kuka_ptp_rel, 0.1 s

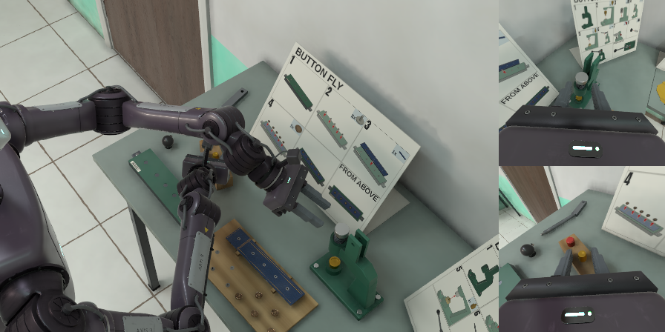R joints 42 6 -67 76 -15 -29 -133, 570 212 57, 54 66 -52, 77 -63 0, 36. L joints 65 11 -58 78 -47 -29 -108, 646 -147 227, 54 -63 -57, -76 -65 0, 38. Torso joints 712. Base. Camera 165 -725 1388, 28 52 -80, 88 -47 0

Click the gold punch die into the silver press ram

R: PTP_REL {A1 -0.07, A2 -0.02, A3 -0.23, A4 0.09, A5 0.58, A6 -0.21, A7 -0.19}
